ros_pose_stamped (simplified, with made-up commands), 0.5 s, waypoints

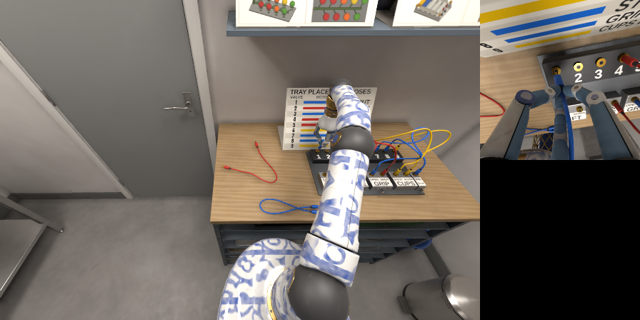R 643 -226 112, -9 -5 -99, -64 -77 9, 4, tips 0 -7 146, 8 9 148, -8 6 147. Base. Head 0 50. Camera 17 151 736, 64 0 -77, 0 -100 0
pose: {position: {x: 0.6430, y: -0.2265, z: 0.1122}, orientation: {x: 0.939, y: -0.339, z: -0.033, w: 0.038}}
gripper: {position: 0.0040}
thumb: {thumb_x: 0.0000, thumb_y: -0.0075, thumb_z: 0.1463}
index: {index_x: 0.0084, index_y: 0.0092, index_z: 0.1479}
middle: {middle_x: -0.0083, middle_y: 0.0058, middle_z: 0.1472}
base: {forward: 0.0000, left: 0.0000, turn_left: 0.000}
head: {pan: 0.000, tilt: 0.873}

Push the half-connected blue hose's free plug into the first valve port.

pose: {position: {x: 0.6395, y: -0.2261, z: 0.1015}, orientation: {x: 0.939, y: -0.340, z: -0.033, w: 0.039}}
gripper: {position: 0.0000}
thumb: {thumb_x: 0.0000, thumb_y: -0.0030, thumb_z: 0.1442}
index: {index_x: 0.0013, index_y: 0.0040, index_z: 0.1441}
middle: {middle_x: -0.0066, middle_y: 0.0035, middle_z: 0.1462}
